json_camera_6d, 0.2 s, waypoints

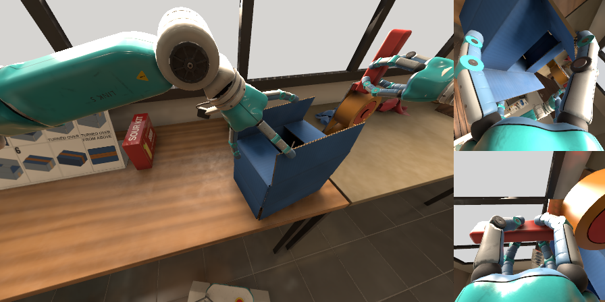R 364 -194 371, -45 -57 69, -60 76 24, 27, tips 0 -19 123, 20 0 122, 0 21 123, -21 0 122. L 84 -46 332, 61 34 71, -41 -63 66, 126, tips 0 83 117, 83 0 117, 0 -82 118, -83 0 117. Base. Head 6 44. Camera 468, 0 -72 -69
{"right": {"position": [0.364, -0.194, 0.371], "rotation": [0.663, 0.308, 0.682, -0.600, 0.764, 0.238], "gripper": 0.027, "thumb": [0.000, -0.019, 0.123], "index": [0.020, 0.000, 0.122], "middle": [0.000, 0.021, 0.123], "ring": [-0.021, 0.000, 0.122]}, "left": {"position": [0.084, -0.046, 0.332], "rotation": [-0.675, 0.697, 0.243, -0.412, -0.629, 0.659], "gripper": 0.126, "thumb": [0.000, 0.083, 0.117], "index": [0.083, 0.000, 0.117], "middle": [0.000, -0.082, 0.118], "ring": [-0.083, 0.000, 0.117]}, "base": [0.000, 0.000, 0.000], "head": [0.104, 0.766]}

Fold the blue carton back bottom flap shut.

{"right": {"position": [0.364, -0.194, 0.371], "rotation": [0.666, 0.303, 0.681, -0.596, 0.765, 0.243], "gripper": 0.013, "thumb": [-0.001, 0.007, 0.107], "index": [-0.019, 0.002, 0.089], "middle": [-0.002, -0.021, 0.083], "ring": [0.019, 0.002, 0.090]}, "left": {"position": [0.084, -0.045, 0.334], "rotation": [-0.675, 0.697, 0.243, -0.414, -0.630, 0.657], "gripper": 0.126, "thumb": [0.000, 0.084, 0.117], "index": [0.064, 0.000, 0.124], "middle": [0.000, -0.083, 0.118], "ring": [-0.064, 0.000, 0.124]}, "base": [-0.001, 0.000, -0.001], "head": [0.104, 0.766]}
